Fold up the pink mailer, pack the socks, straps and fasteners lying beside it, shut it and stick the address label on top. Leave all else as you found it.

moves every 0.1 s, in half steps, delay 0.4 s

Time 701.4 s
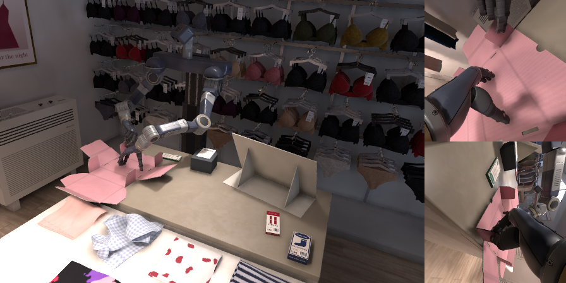C524 R390686637474580446590499455000t513538624i521550626m505551624r490543556l478541551e366666746 L409697596493599487589500455096t515512623i521394624m503393625r488394622l472397603e495647633

R489482474510500495500i501485494m500488493 Li500505502m503504502
R488488469510500495500
R485494468510500495500i500487494m499487492 Lm504505501
R484496470510500495500i498492497m496486491 Li500504501m505506501
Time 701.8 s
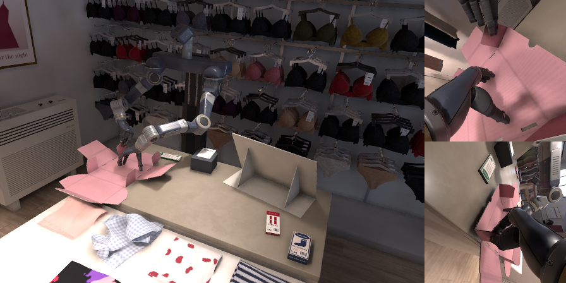C524 R386684632478586454589500455000t513538624i518549625m505551624r490543556l478541551e360660737 L409697595493599486590500455096t515512623i521394624m500390626r488394622l472397603e495647633

R484502470510502495500
R485508468512502493500 Li500505501m506507501
R485514468512500493500 L507524504m506508501
R485520468512500495500 Li501506501m506508501
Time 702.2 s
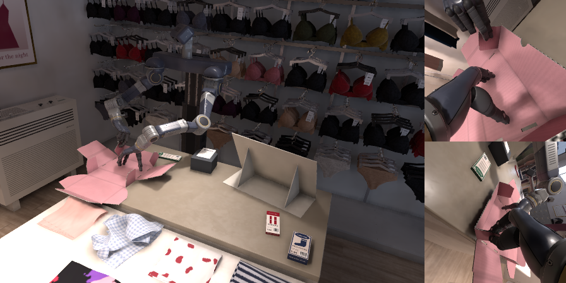C524 R384682626482591463589499455000t516538624i525548625m507552624r490543556l478541551e356655728 L408697595493599486590500456096t515513623i521395625m500390625r487394622l472397603e495647633

R486526471512500495500i496493497m497484490 Li501507502m506508502
R487530475512500495500 L510524503497502489500i501508502m506508502
R487534479512500495500t503521491i498494498m498487492 Li501509503
R491528489t502507498i500498500m500495498 Li501510503
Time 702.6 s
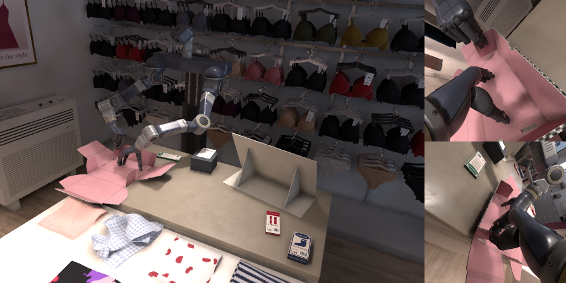C524 R381683621487595472589499455000t515538624i525549625m508552624r490543556l478541551e355650719 L408697596493599486590500456096t515513623i520396624m502392625r488394622l472397603e495647633

Rt502500500i501501500m503500500 Li501511503
Rt503499500i501503501m505502500 Li501511502m504508502
R499510504502500501500t502498500i500504501m502504500
Rt501497500i500504501m501505500e496494501
